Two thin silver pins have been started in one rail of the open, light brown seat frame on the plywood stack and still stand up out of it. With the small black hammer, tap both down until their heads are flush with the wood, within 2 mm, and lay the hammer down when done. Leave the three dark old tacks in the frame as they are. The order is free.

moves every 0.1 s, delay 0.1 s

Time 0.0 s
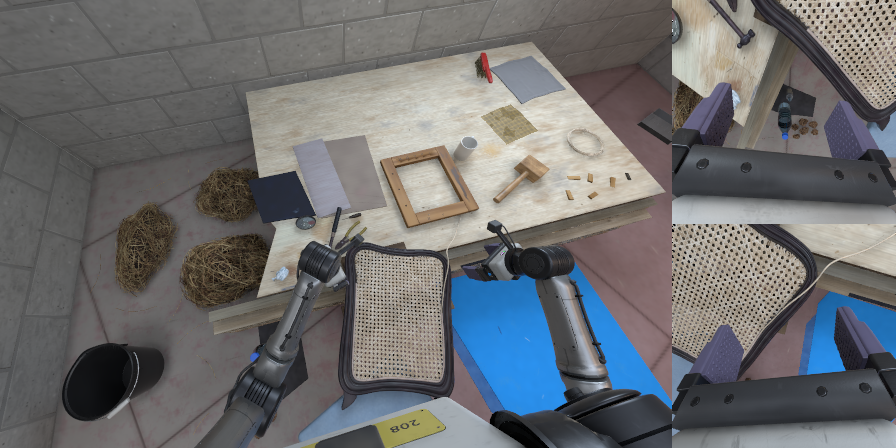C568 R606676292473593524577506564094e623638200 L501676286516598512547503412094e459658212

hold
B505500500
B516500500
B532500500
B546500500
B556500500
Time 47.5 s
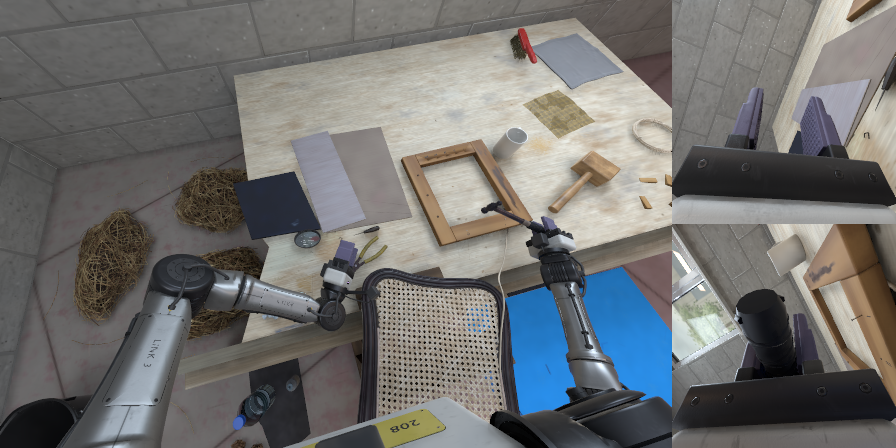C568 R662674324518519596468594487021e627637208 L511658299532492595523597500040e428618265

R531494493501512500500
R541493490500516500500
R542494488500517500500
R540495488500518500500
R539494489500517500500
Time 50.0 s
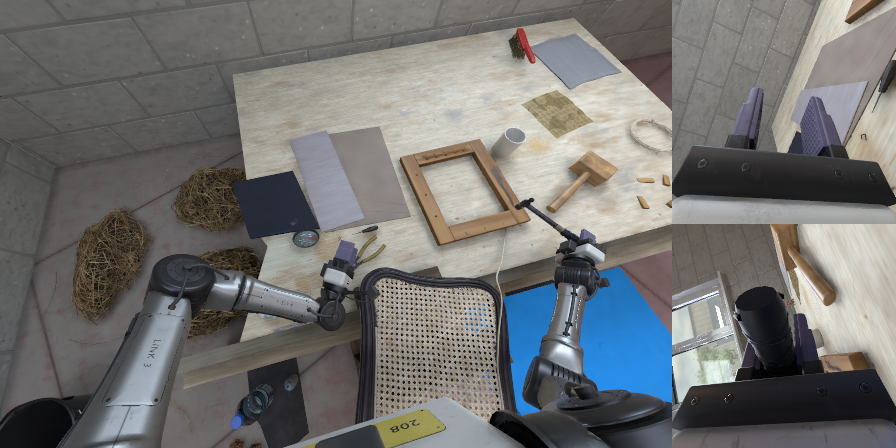C568 R693681312559518578487598487021e613647218 L512658299532492595524597500040e426618265

R494474506510503514500
R505438510517506524500
R507480502505501507500
R502544492486494481500
R491560491483494478500
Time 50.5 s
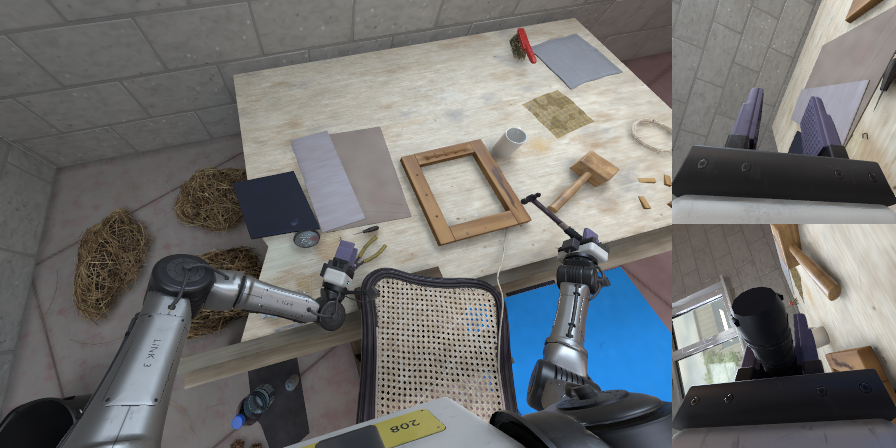C568 R693678313559518578483598490021e614646217 L512658299532492595524597500040e426618265

R489502503502500503500
R501444511516506523500
R509452507
R506515496494498492500
R495566489480494474500e469517535
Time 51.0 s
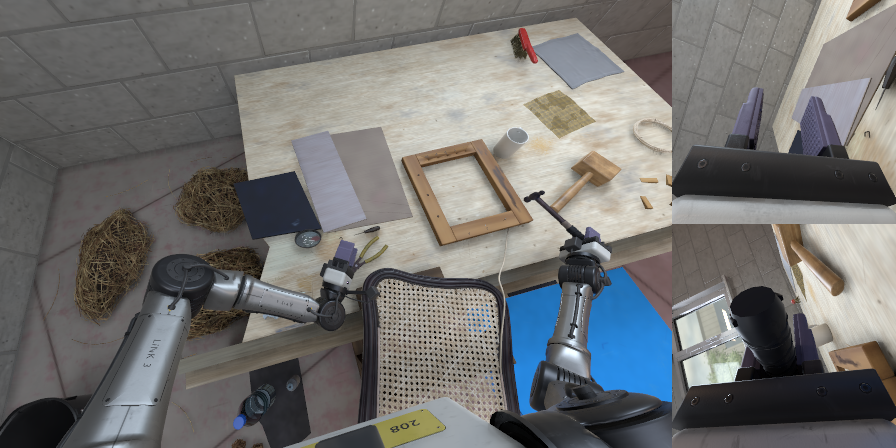C568 R693674313559518578477597495021e616646216 L512658299532492595524597500040e427618265

R486535498491497490500e485508516
R494466510513504517500
R509430513519506526500
R513447509515504519500
R507479504
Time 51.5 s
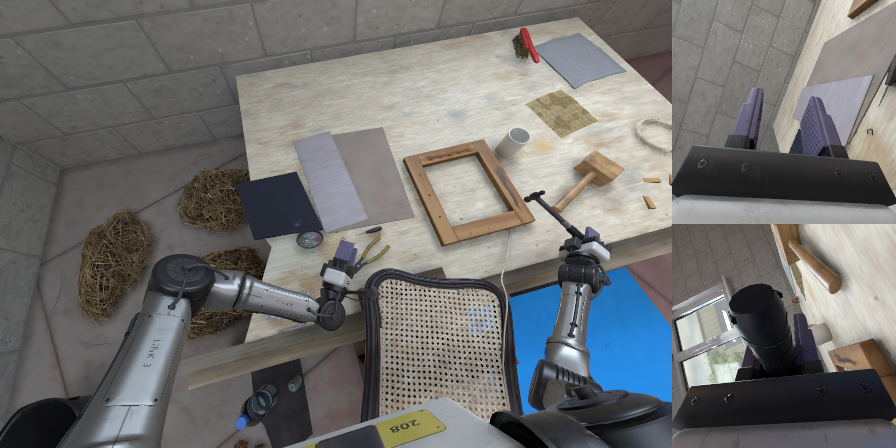C568 R693671315559518578471596500021e616646216 L511658299532492595523597500040e428618265

R496500502501499502500
hold
hold
hold
R506496500
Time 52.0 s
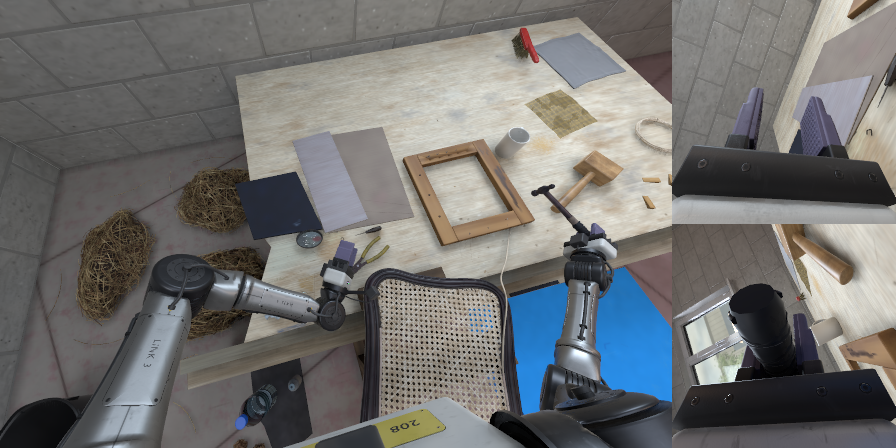C568 R692670315559519579469595501021e620644215 L511658299532492595523597500040e428618265

hold
hold
hold
hold
hold
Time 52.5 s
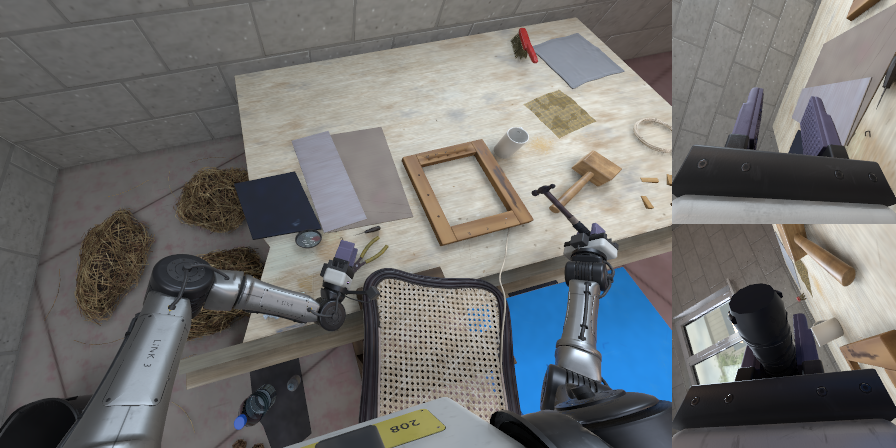C568 R693670315559519579469595501021e620644214 L511658299532492595523597500040e428618265

Re496503502
hold
hold
hold
hold
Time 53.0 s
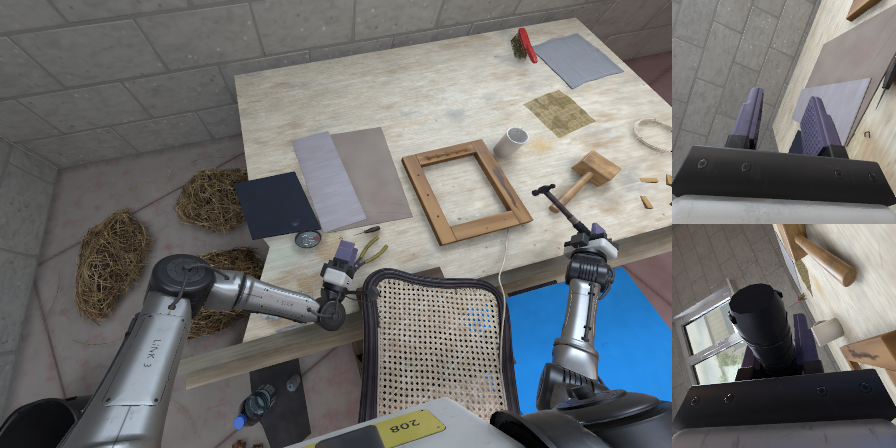C568 R693669315559519579469595501021e618644215 L511658299532492595523597500040e428618265

hold
hold
hold
R495500498501499501500
R491506495499497499500
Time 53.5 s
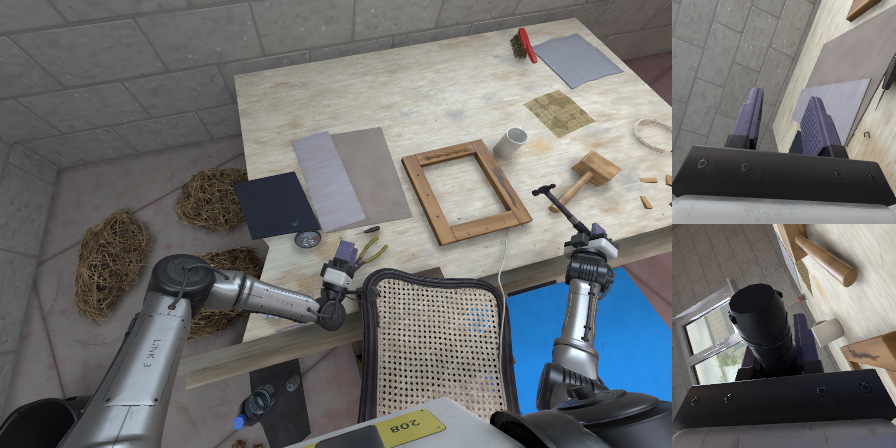C568 R693669315558518579469595501021e618644215 L511658299532492595523597500040e428618265

R490537490490495486500
R492570486480493471500
R491558491485494478500
R496490504505501507500
R505439510515506525500
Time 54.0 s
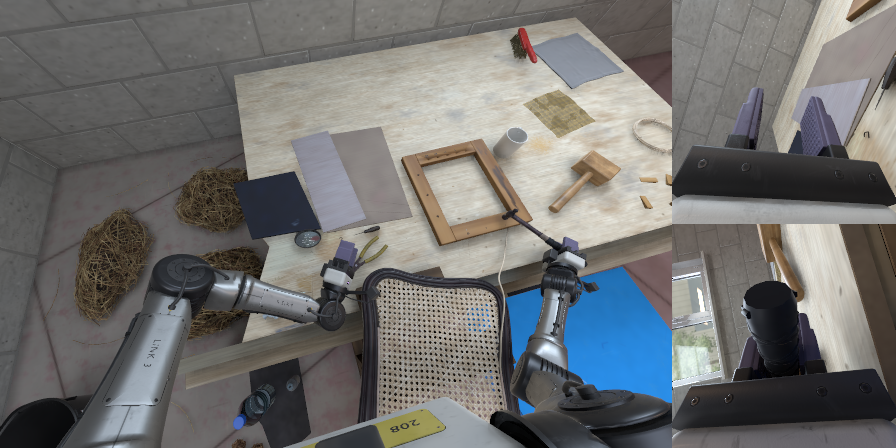C568 R688688311556517581493598484023e611649220 L511658299532492595523597500040e428618265

R505467505507503511500
R500533495489497485500
R492569490481494474500e476515529
R490518499496498495500
R500455508512505519500
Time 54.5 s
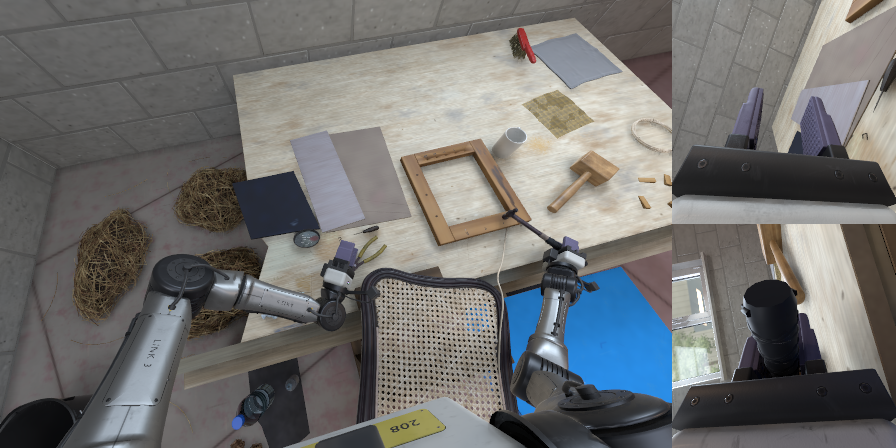C568 R689690311557518581495598482026e611649220 L511658299531492595523597500040e428618265

R507445507513505520500
R505501498498499497500
R497561489482494475500
R489545494488495484500
R493479505507502511500
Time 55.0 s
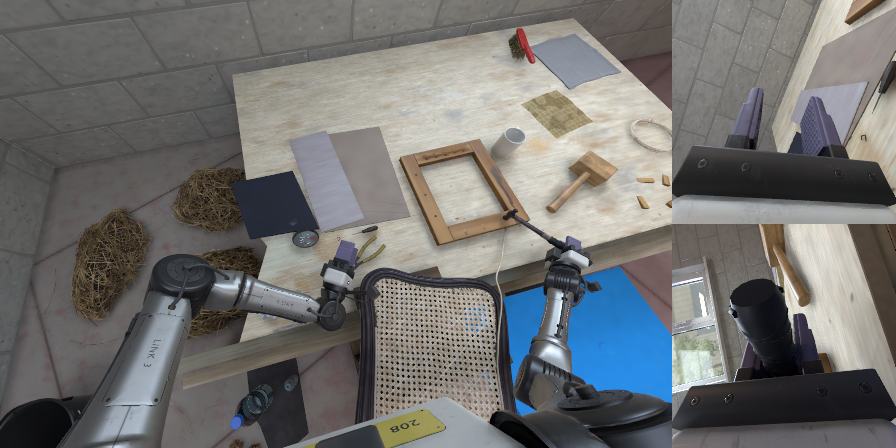C568 R689689310557518580495598482023e611649219 L512658299532492595524597500040e427618265

R504434511517506526500
R510442509514504521500
R507475504506501509500
hold
R494502501
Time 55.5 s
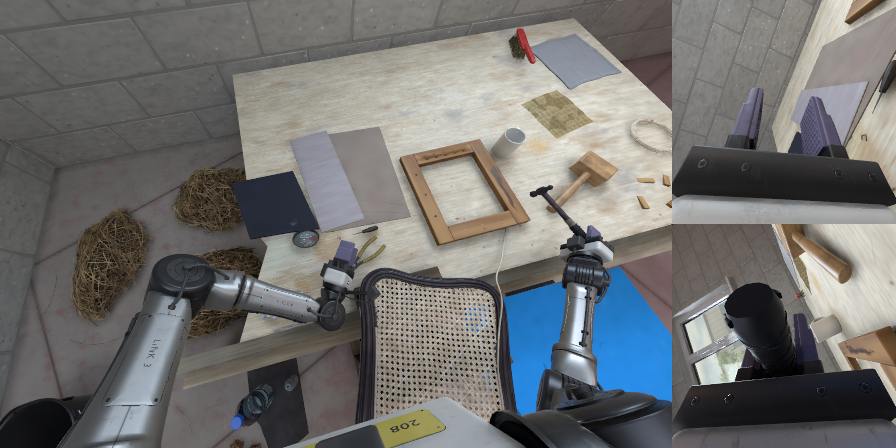C568 R690670314557519580468595501021e616645212 L512658299532492595524597500040e427618265

hold
hold
R505496500
R504497500
R501499500
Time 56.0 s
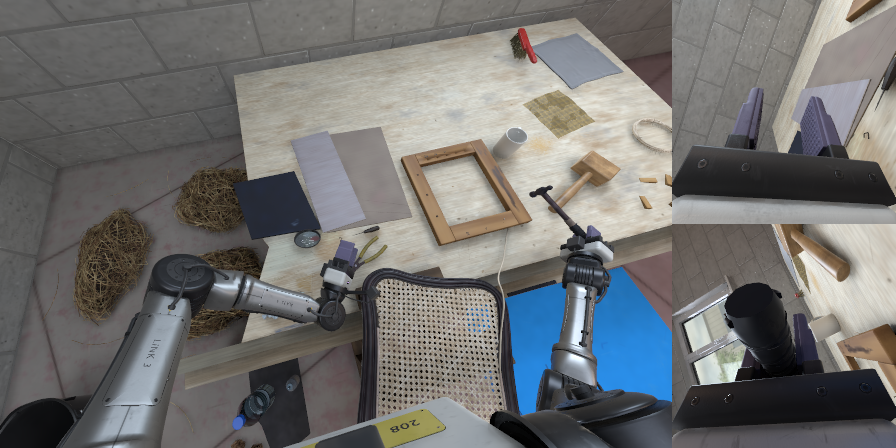C568 R690670314557518580468595500021e617645212 L511658299532492595523597500040e427618265

hold
hold
hold
hold
hold
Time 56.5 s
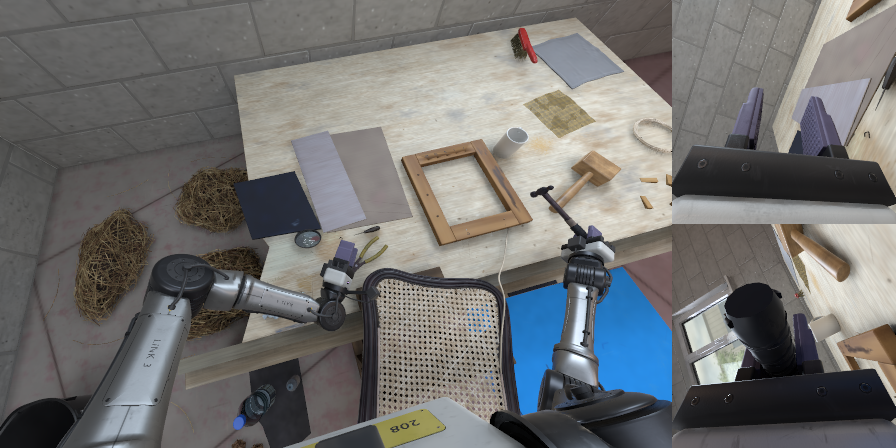C568 R690670314557519580468595500021e618645212 L511658299532492595523597500040e427618265

hold
hold
hold
R496499495501500501500
R491505489499499499500
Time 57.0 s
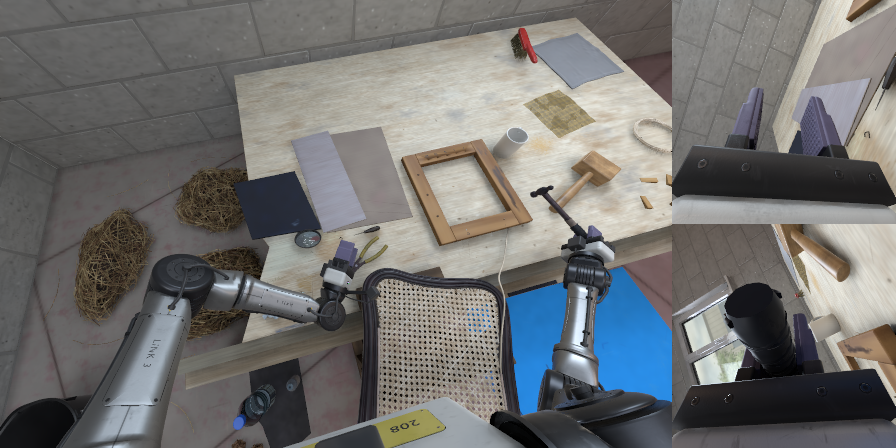C568 R690670314557519580468595500021e618644212 L511658299532492595523597500040e428618265

R489539485490496485500
R490575484479493470500
R492547493488496483500
R500472507510503513500
R506443511514505522500
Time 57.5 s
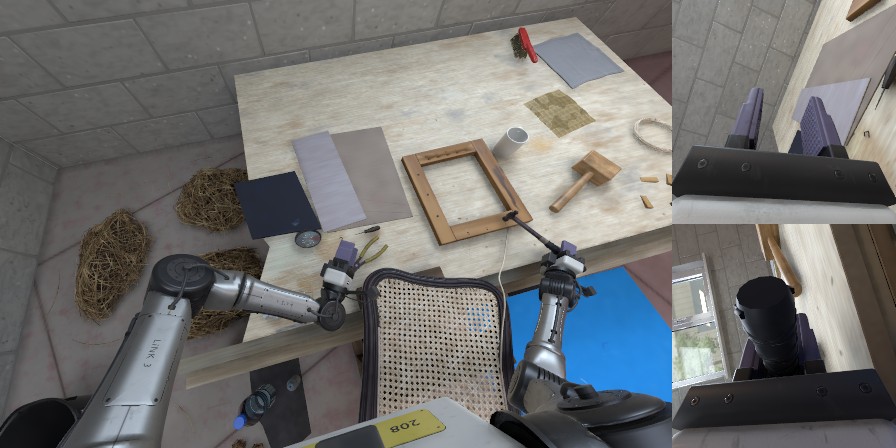C568 R686687308556517581489598487021e609650216 L511658299532492595523597500040e428618265

R503495500498500500500
R495558489481495476500
R489535493490497487500
R494465507512503516500
R502447509513504521500
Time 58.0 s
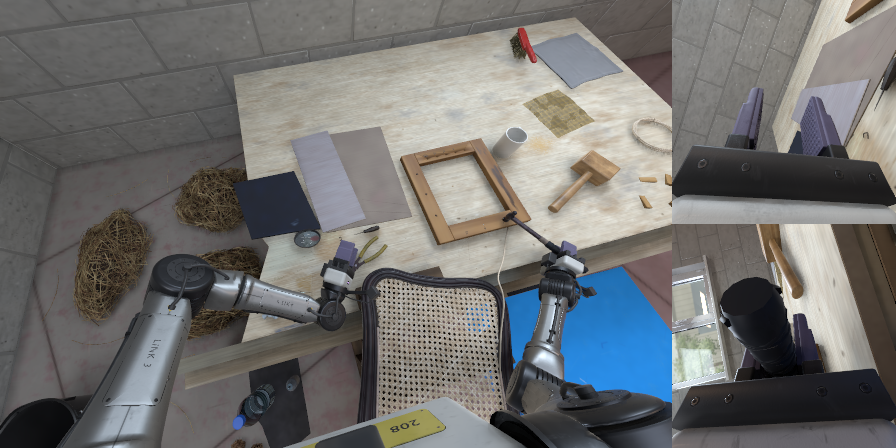C568 R686686308557518580489598485021e608651215 L511658299531492595523597500040e428618265

R504503500498498498500
R498559490483494475500
R491529496494497490500
R493459509514505520500
R505433511517506527500
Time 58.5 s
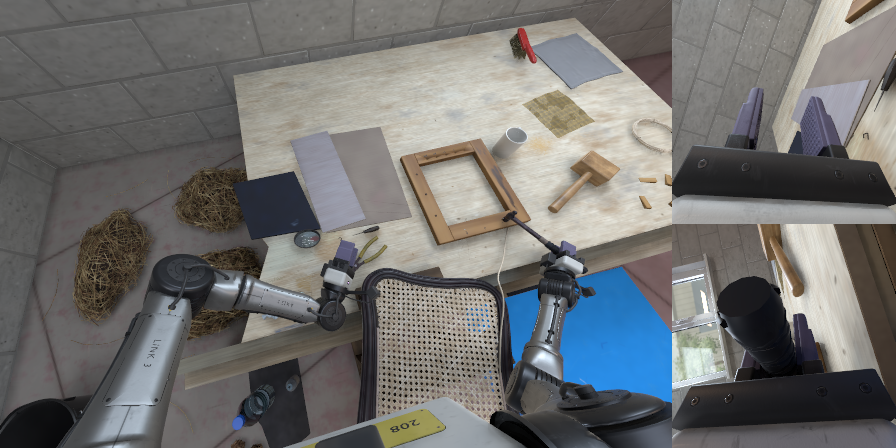C568 R685685308557518580488598487021e608651215 L511658299531492595523597500040e428618265

R510456507512503517500
R508486502504500505500
R498499501
hold
R496501501501500501500
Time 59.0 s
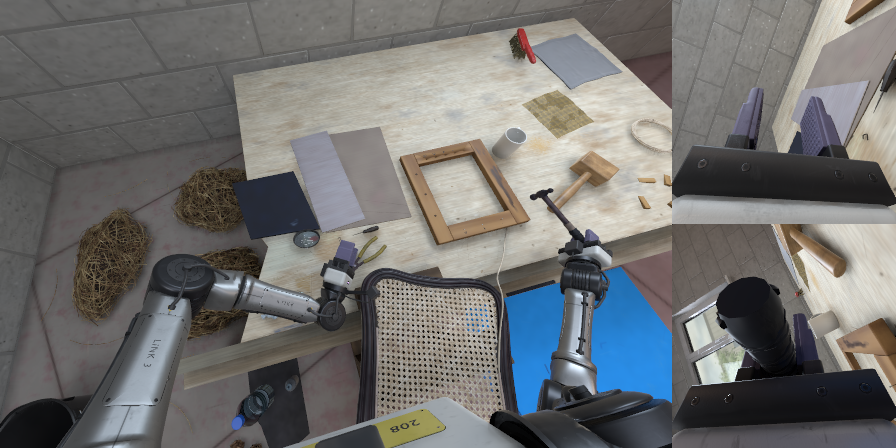C568 R687670311556519580468595501021e616645208 L511658299532492595523597500040e428618265

hold
hold
hold
hold
R493501504500498502500
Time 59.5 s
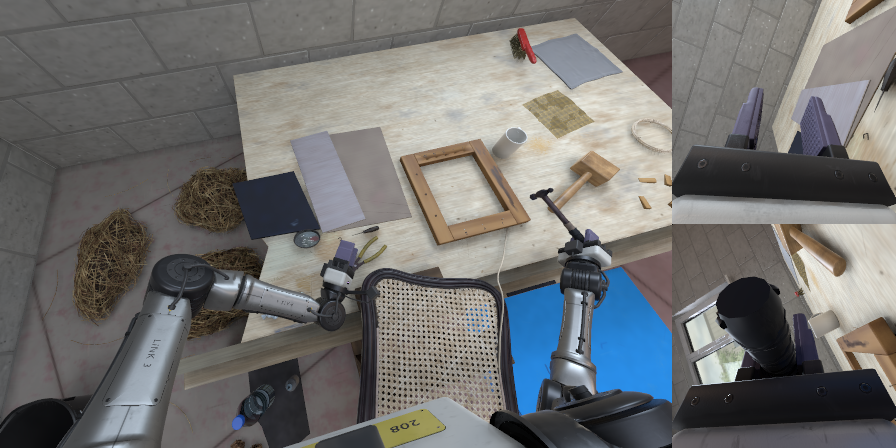C568 R687670311556519580467595501021e616645208 L511658299532492595523597500040e427618265

R490506507498497500500
R492537501490494486500
R492574491480492470500
R492547492488495483500
R497472505509503514500
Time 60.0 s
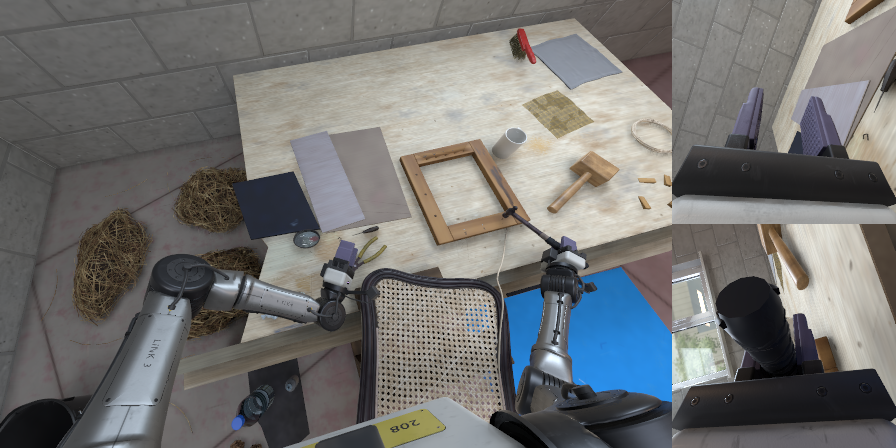C568 R683688310554519582492598482024e610649213 L512658299532492595524597500040e427618265

R505447508512505521500
R503502499497499496500
R495558490483494476500e472517521
R490523497495498494500
R497452509515506523500
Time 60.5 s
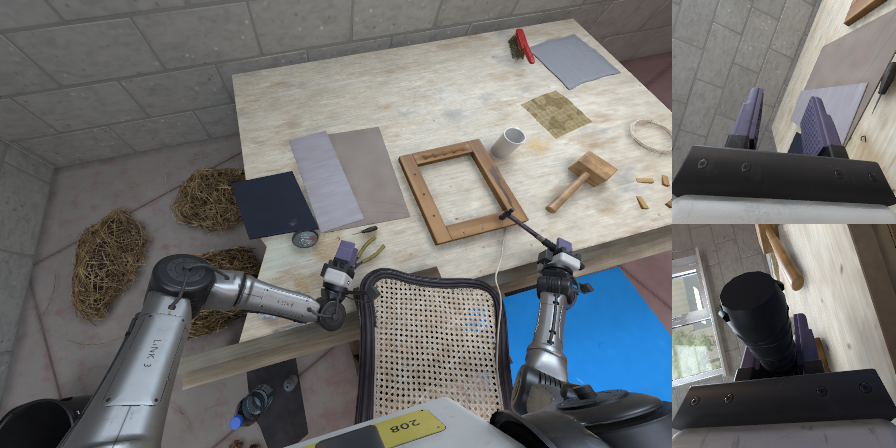C568 R682688310553519582492598483023e608650214 L512658299532492595524597500040e427618265

R503465506507503514500
R504530495490496486500
R498555491485494478500
R493497502503501504500
R500440511517507527500
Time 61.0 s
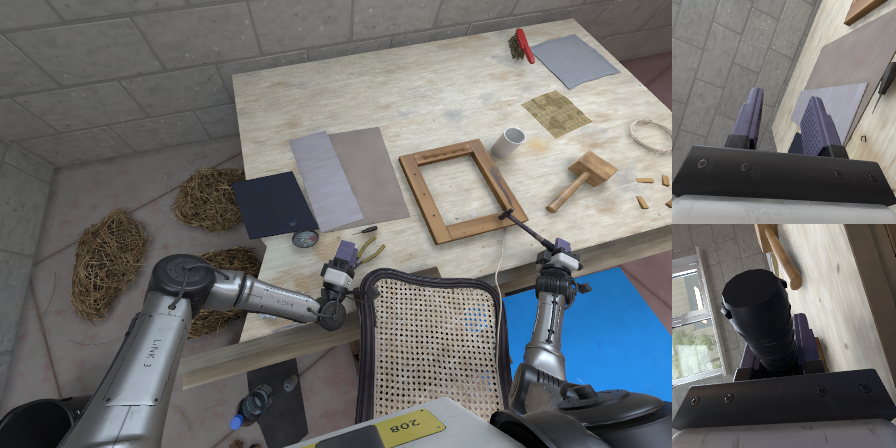C568 R682688310553519582490598484022e608650214 L512658299532492595524597500040e427618265

R507441510514506523500
R510474504505502510500
R504496501
hold
hold
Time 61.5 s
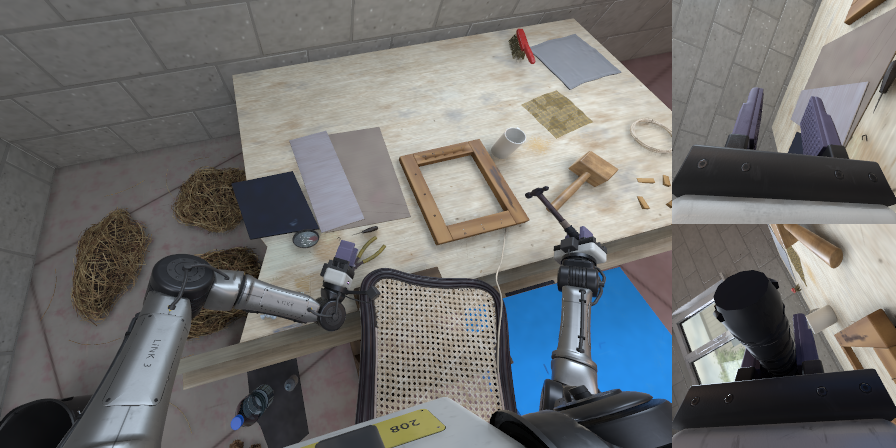C568 R684670313554520582465594499021e616645208 L512658299532492595524597500040e427618265

hold
R503498500
R502499500
R498501500
hold
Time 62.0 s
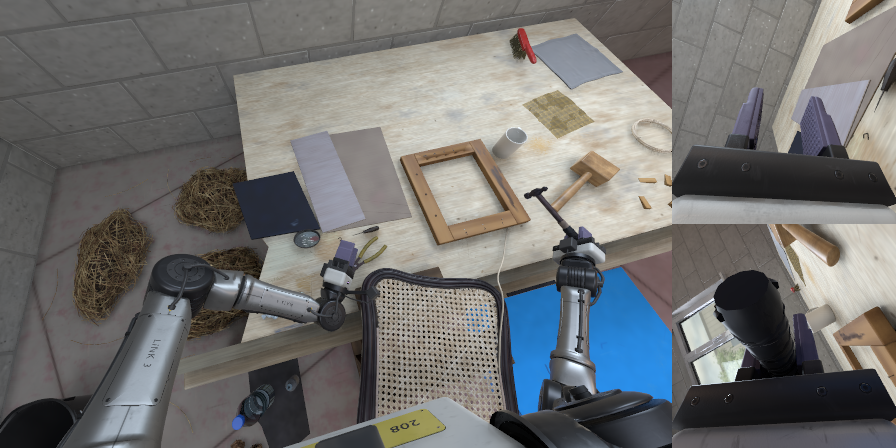C568 R683670313554520582465594499021e616645208 L512658299532492595523597500040e427618265

hold
hold
R502498501
hold
hold
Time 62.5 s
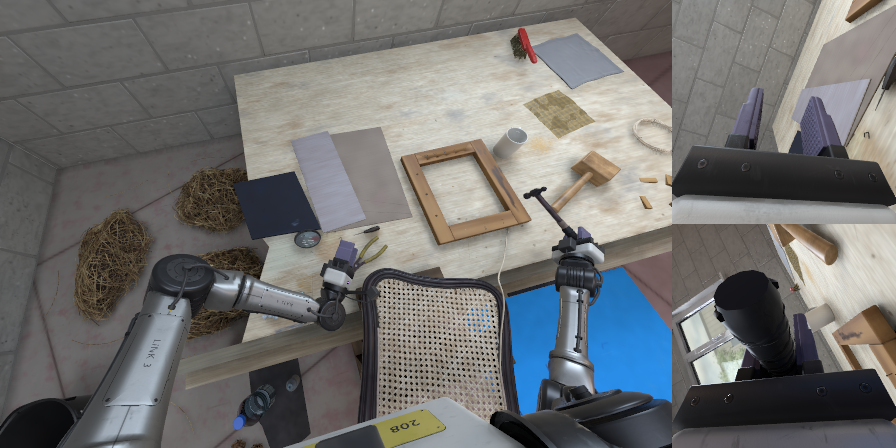C568 R683671313554520582465594500021e616645208 L511658299532492595523597500040e427618265

hold
hold
hold
R497538494490496484500
R492577489479492467500
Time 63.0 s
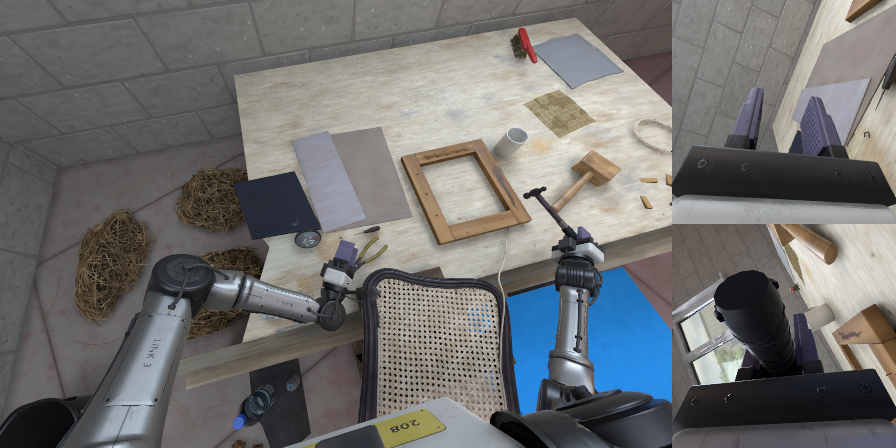C568 R683671313554520582467594499021e616645208 L511658299532492595523597500040e427618265

R489553493487495481500
R496474507510504515500
R506450508512506521500
R506501499499499498500
R498558489484493476500
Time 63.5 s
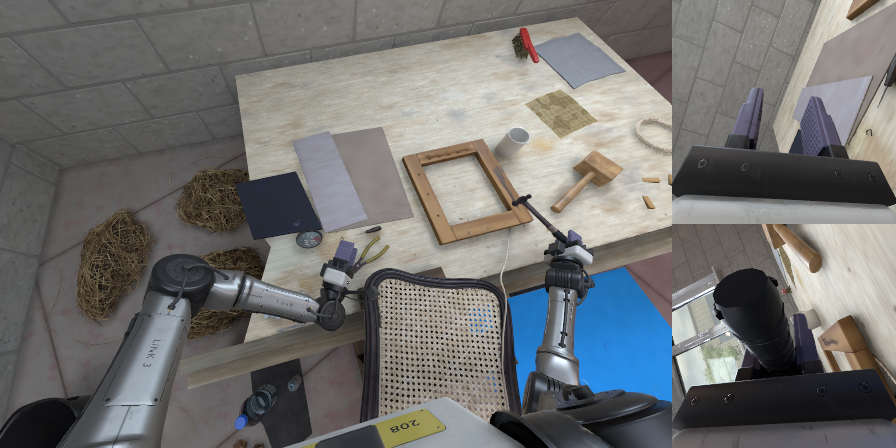C568 R682677313555520581474596494021e612648211 L511658299532492595523597500040e427618265

R491527496494497492500
R496456509514506522500
R504460507510504517500
R505523495492497488500
R498558489484494476500
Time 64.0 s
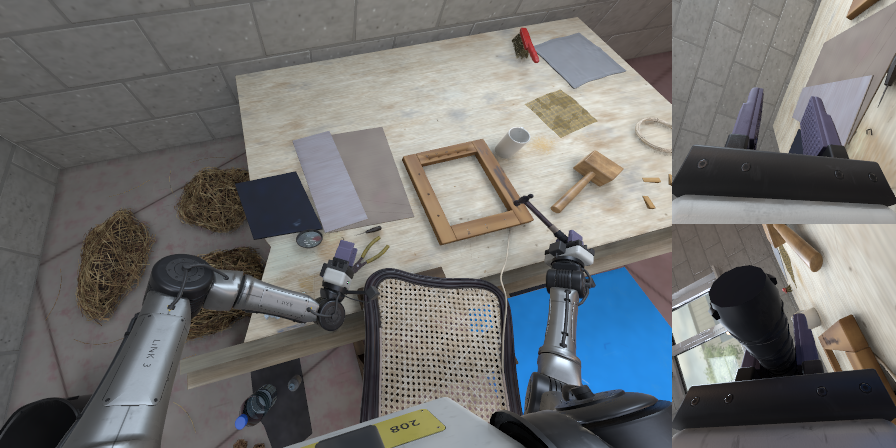C568 R682679312554520582476597492021e613647211 L511658299532492595523597500040e427618265

R491507500500499500500
R497446510516506524500
R502471504507503512500
R502538493488496483500
R495555491485494479500
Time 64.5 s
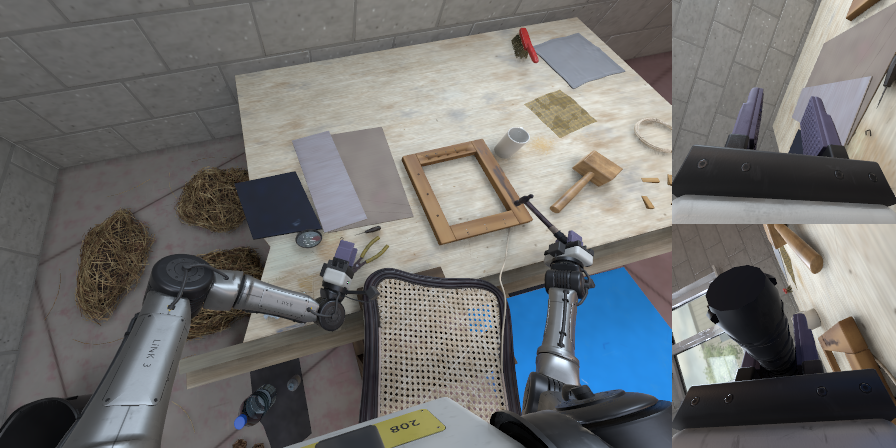C568 R682681312554520581478597491021e611648211 L511658299532492595523597500040e427618265

R491492504504500506500
R499447510514506524500
R504481503502502506500
R502549490484495477500e476513522
R494544492488495483500e478512517
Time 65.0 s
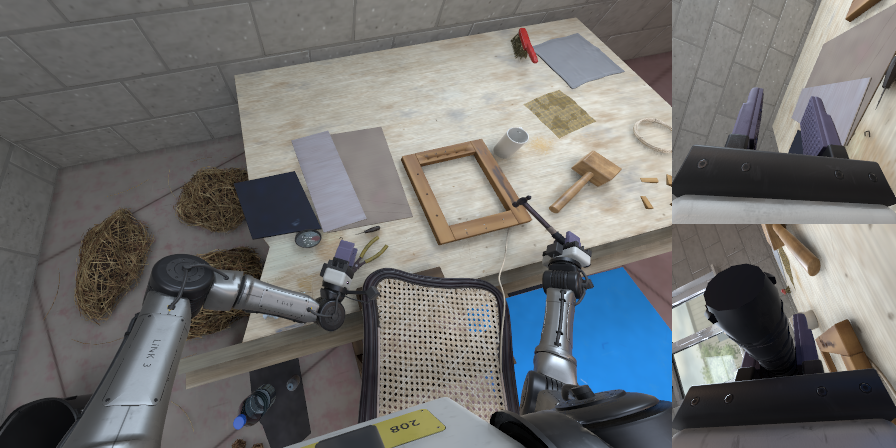C568 R682682311554520581480597489021e610648211 L512658299532492595524597500040e427618265

R493478505508502511500
R502438511515507527500
R509448509513504520500
R510480504505501507500
hold
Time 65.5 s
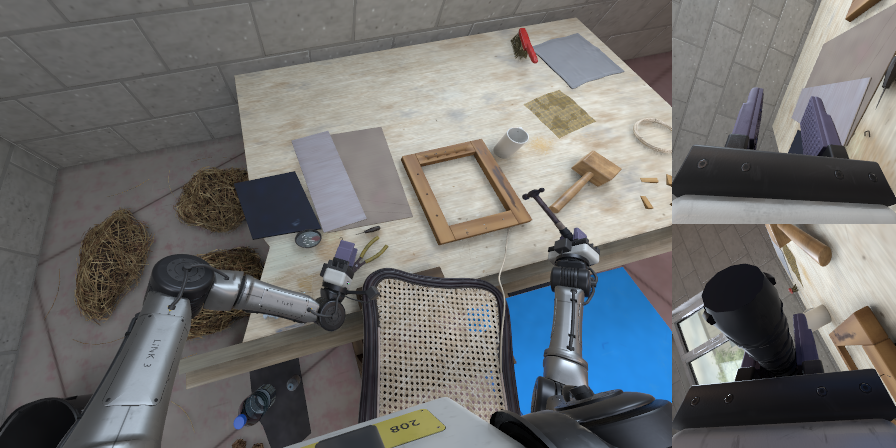C568 R682673313554521581465594499021e614646209 L512658299532492595524597500040e427618265

R494502501501500501500
hold
hold
hold
hold
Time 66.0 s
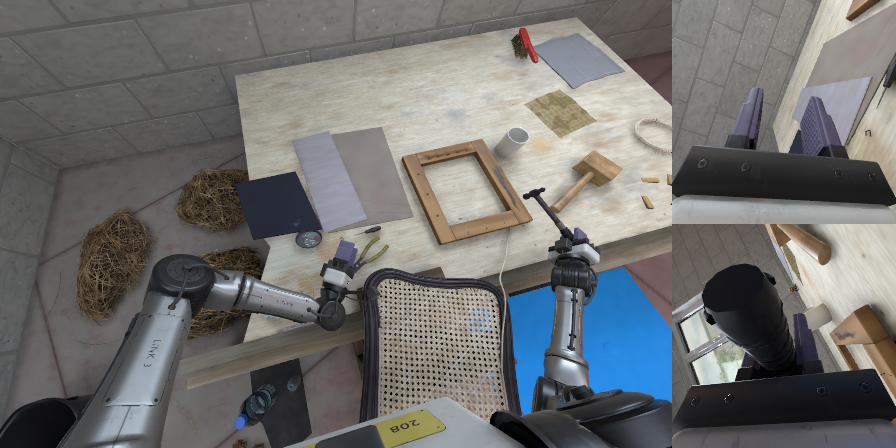C568 R682673313554520581465594500021e615646209 L511658299532492595523597500040e428618265

hold
R492539494490495484500
R488576488480489468500
R489550492488492481500
R500471505509502513500
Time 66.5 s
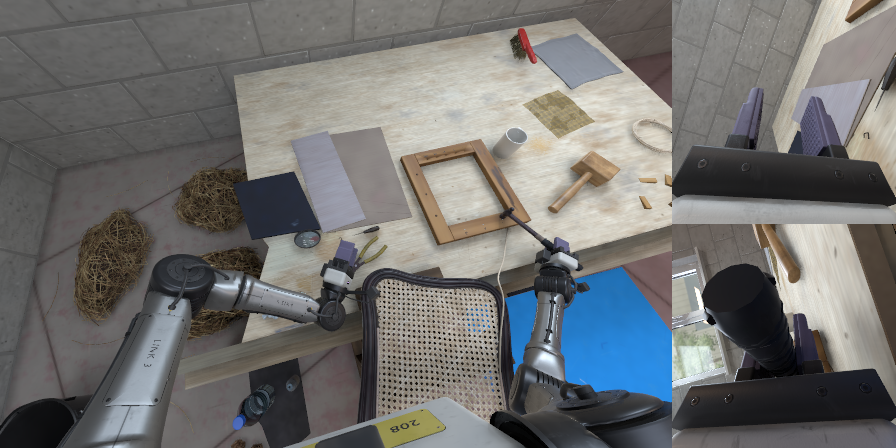C568 R680691310552519584492598483024e608650214 L511658299532492595523597500040e427618265

R508443508511505523500
R504494500498500500500
R495557489483494475500
R489535495492496488500
R495462508512504519500
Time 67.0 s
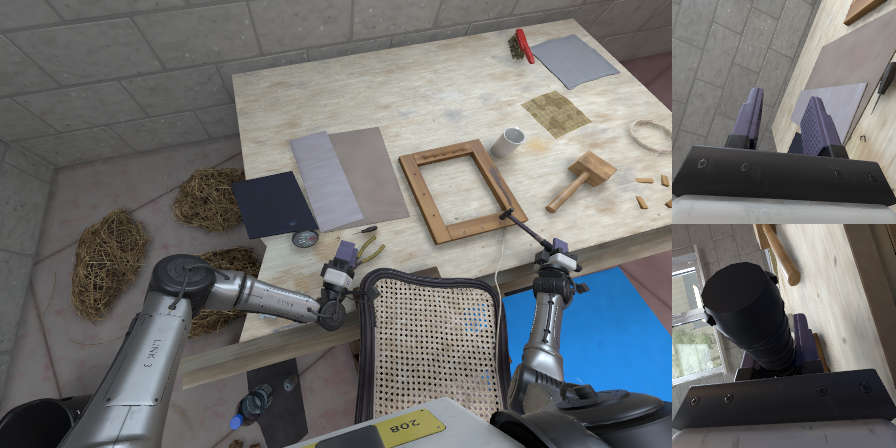C568 R680690310551519584493598482024e607651214 L512658299532492595524597500040e427618265

R504452508509505520500
R505510498495498493500
R498556490485493475500
R490515499498498497500
R495448511516506526500
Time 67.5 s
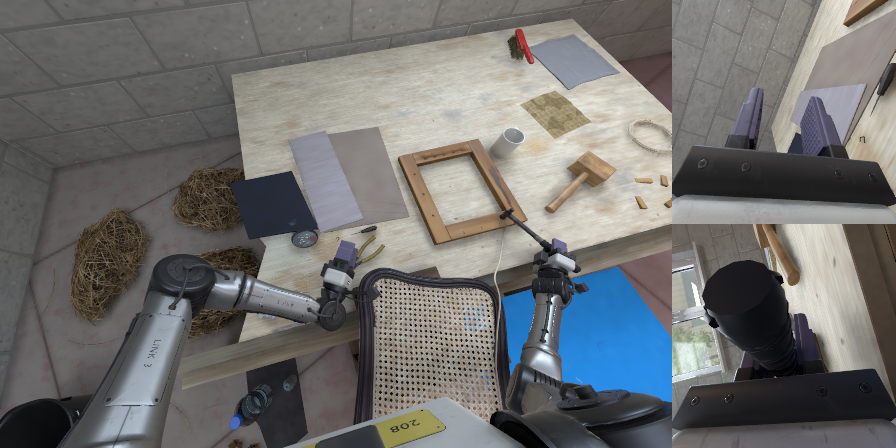C568 R680690310551519584492598483023e606651214 L512658299532492595524597500040e427618265

R505439512514506526500
R511467506507502513500
hold
hold
hold
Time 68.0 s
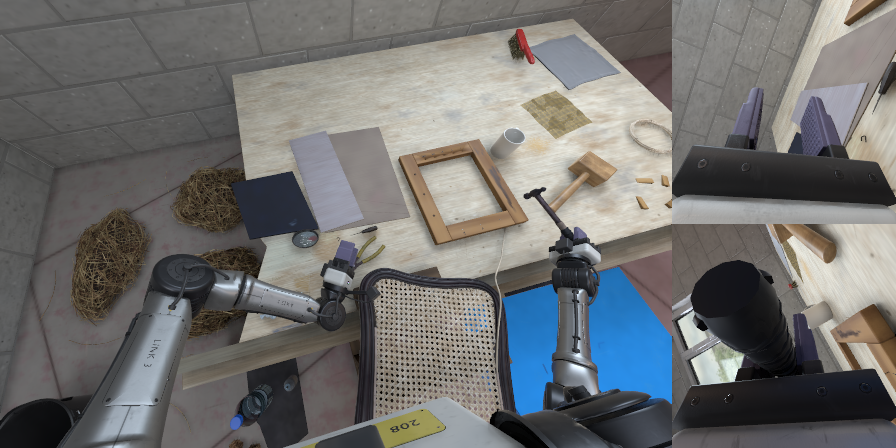C568 R682671313551521583465594498021e617644207 L512658299532492595524597500040e427618265

hold
hold
hold
hold
hold
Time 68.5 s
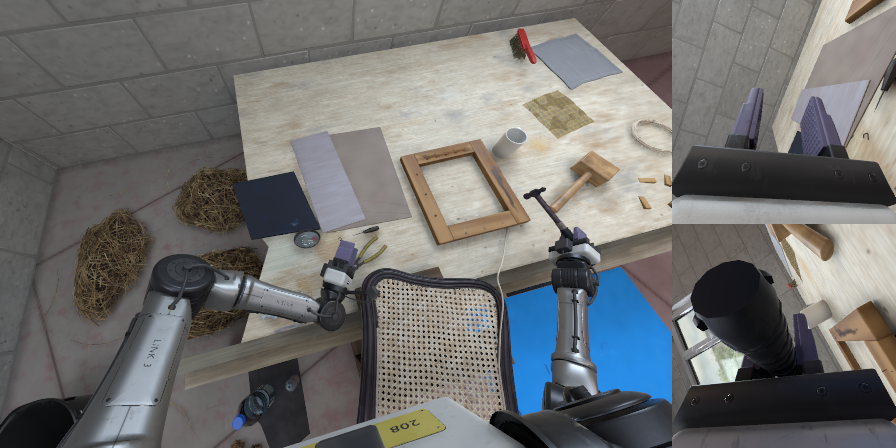C568 R681672313551521583465594499021e617644207 L512658299532492595524597500040e427618265

R493499500499499498500
R492502499495497493500
R493536493486494479500
R493573486479492466500
R492541493490496485500
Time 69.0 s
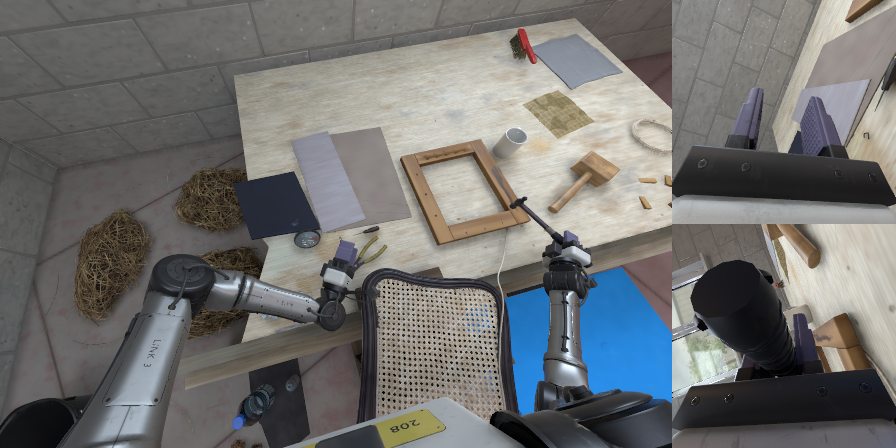C568 R679681311551522583486598483021e614646207 L512658299532492595524597500040e427618265

R495465509511505519500
R502457509508504518500
R503520494492497489500
R498553487485494477500
R490500501501500503500
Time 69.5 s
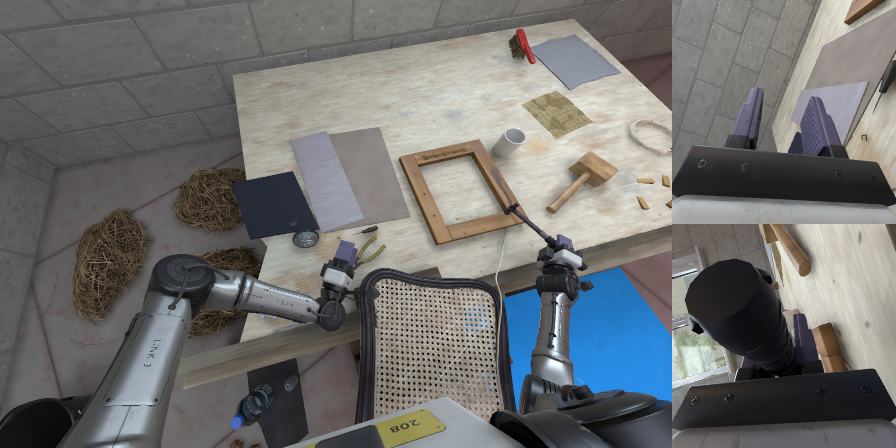C568 R679686310551521583493598479022e609649209 L512658299532492595524597500040e426618265

R496448512513506524500
R503483503502501506500
R505549490485494477500e468520524
R497540493490496485500
R492469509510504516500
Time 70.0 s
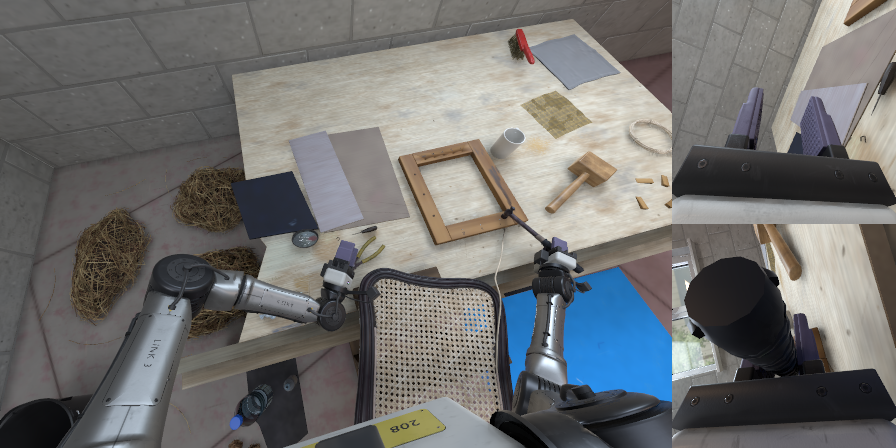C568 R679688310551520584497598478025e607650211 L512658299532492595524597500040e426618265

R499437513514507528500
R507455509509504518500
R509484503
R501498501500499501500
hold
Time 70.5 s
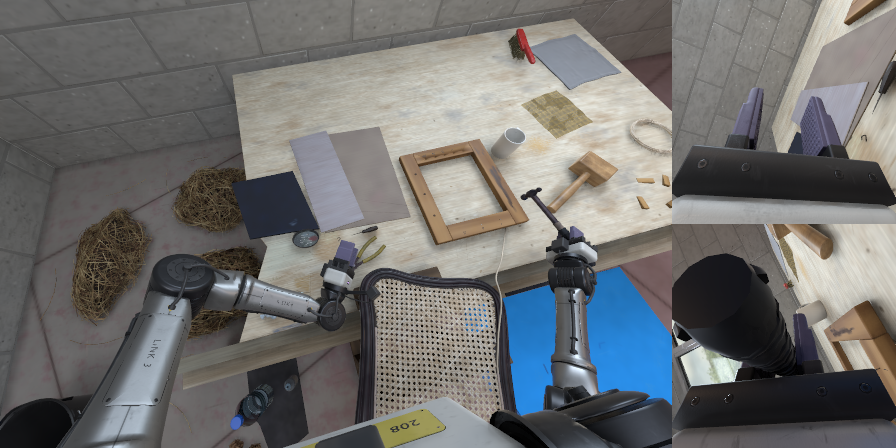C568 R679671314551522583469595494021e616644206 L512658299532492595524597500040e427618265

hold
hold
hold
hold
hold
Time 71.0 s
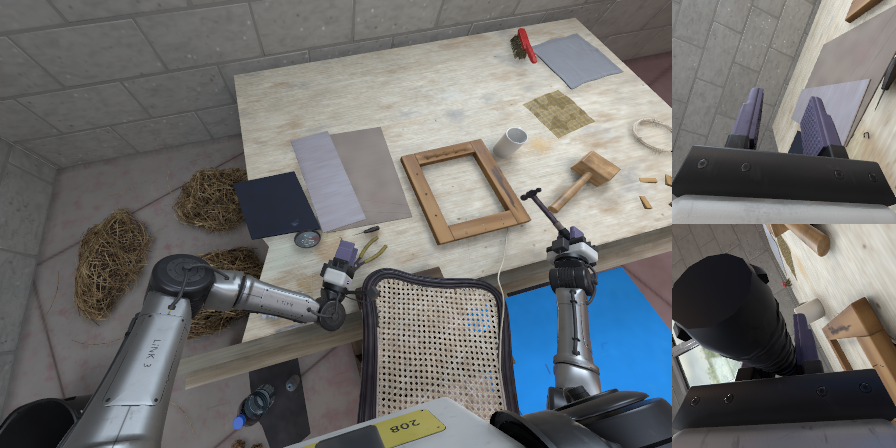C568 R679671314551522583469595494021e618643205 L511658299532492595523597500040e427618265

hold
R484498502500496499500
R470496505500492498500
R457495507500489498500
R450495508499488498500
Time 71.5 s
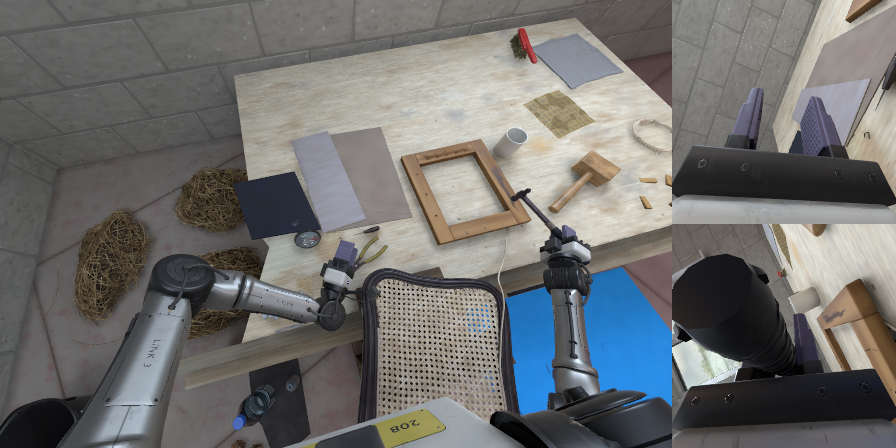C568 R670671315545522587471595491021e617643203 L511658299532492595523597500040e427618265

R445495509499487497500
R444494509499486497500
R443493509499485497500
R443493509499485497500
R443493509499485497500
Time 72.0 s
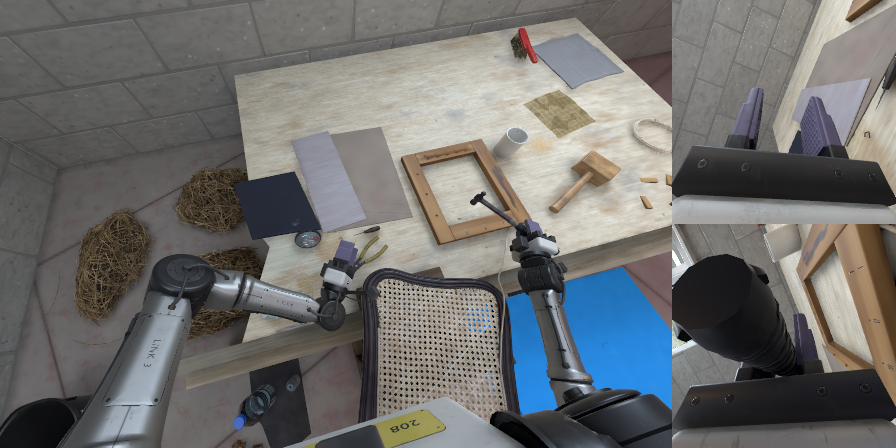C568 R641668319524523594481596482021e618641197 L511658299532492595523597500040e428618265

R442494510499485497500
R441493510499485497500
R442493510499486497500
R443493509499486497500
R443494508499485498500 L500500501
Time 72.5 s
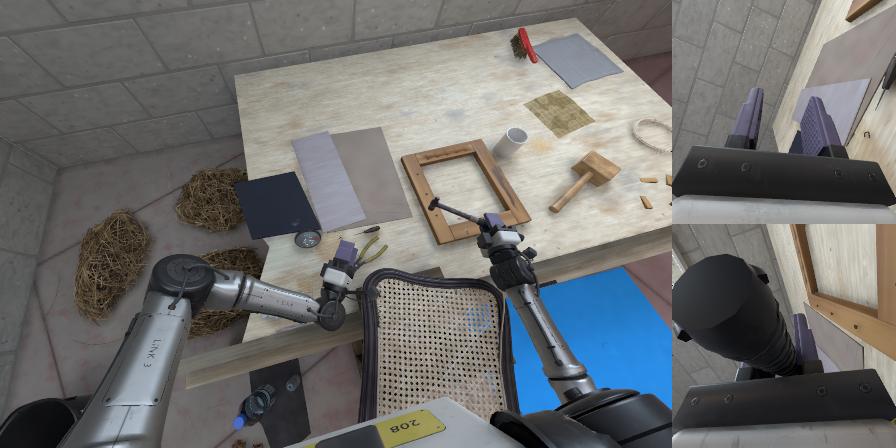C568 R611665323501525597494597475021e623639199 L511658299532492595523597500040e428618265

R442494508499485498500 L501502505500504500500
R442494508499485497500 L501503511500508500500e492496500
R442494509498485497500 L500503515500510500500e487498497
R442494509498485498500e508497534 L500504515500511500500e486499495
R443493508498486498500 L501504513500510500500e489498497
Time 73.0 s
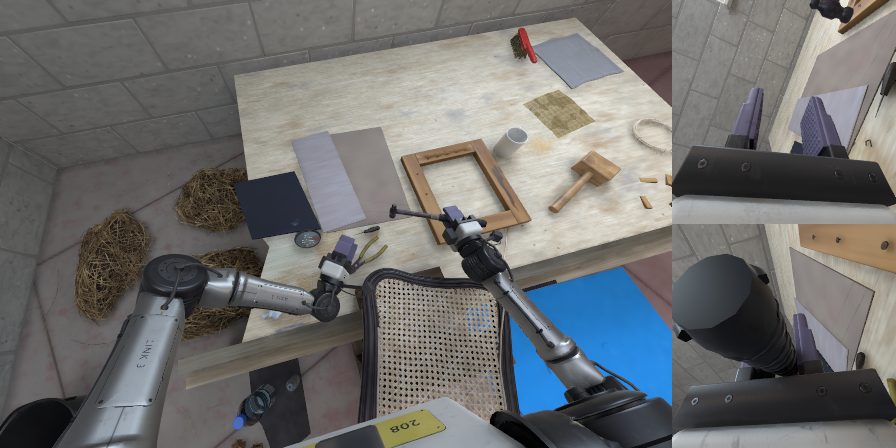C568 R581662327477528593507596472021e628636211 L512659303542492591523597497040e425617265

R443493507498486497500 L501503510500508501500e492498498
R443493507499485497500 L500502505499505501500
R444493508499485498500 L500501502
R447494508498486498500
R450495507498487498500
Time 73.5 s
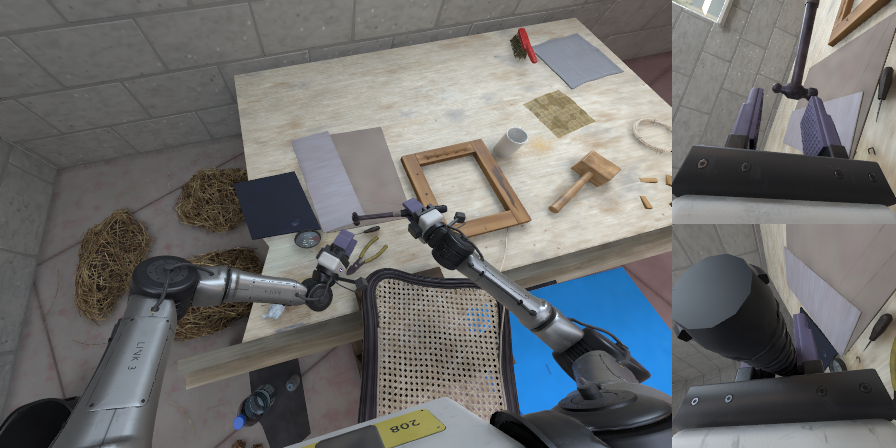C568 R552659331456533584520594474021e629635232 L512661307551493586522597495040e421617264

R457496505498489498500
R465496504498491499500
R480497503499495500500
hold
hold
